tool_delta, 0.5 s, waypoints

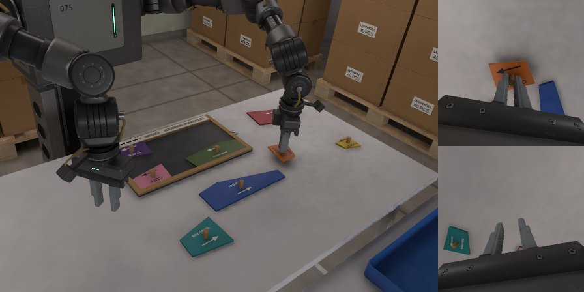R -191 592 626, 0 100 0, -95 0 31, 28. L 239 651 967, 0 100 0, -3 0 -100, 11. Base. Camera 691, 4 57 82, 100 -8 0

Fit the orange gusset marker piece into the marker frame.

R500501500 L430524466500500453489 B500500500
